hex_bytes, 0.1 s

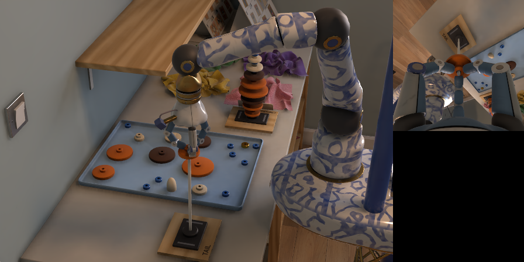R -24 889 1312, 0 100 0, -20 0 98, 16, tips 0 -17 131, 14 10 132, -12 8 131. Base. Camera 1184, 0 54 84, 100 1 0

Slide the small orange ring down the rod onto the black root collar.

7F580681B800800800FDB800800800800800800800800800800800800
